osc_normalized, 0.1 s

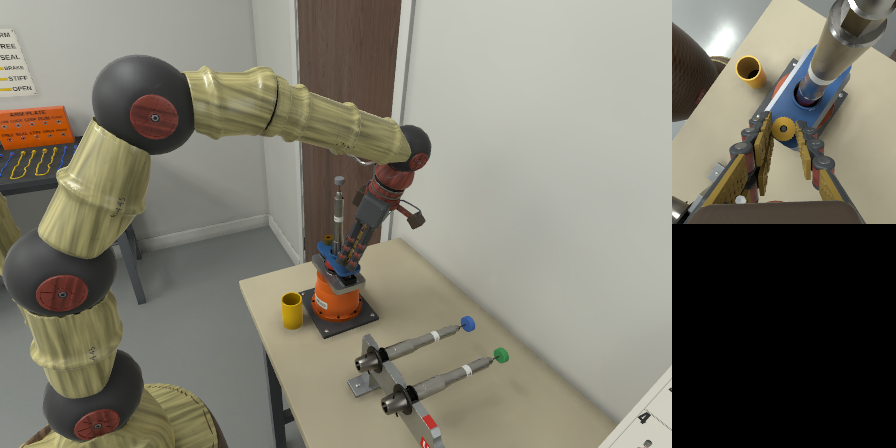R 541 55 1016, -19 29 -94, 87 50 -2, 26. Camera 130 -501 1506, 47 72 -51, 84 -54 2

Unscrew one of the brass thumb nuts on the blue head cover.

[0.007, 0.005, 0.000, 0.000, -0.002, 0.173, 0.76]
